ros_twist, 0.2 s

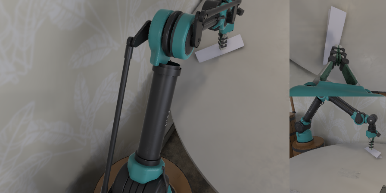R 940 36 792, 0 0 -100, -65 -76 0, 0. Camera 45 -322 1810, 41 41 -81, 53 -83 -16

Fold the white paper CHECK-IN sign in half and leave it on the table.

twist: {linear: {x: 0.154, y: -0.131, z: -0.014}, angular: {x: 0.00, y: 0.00, z: 0.00}}
gripper: {position: 0.001}
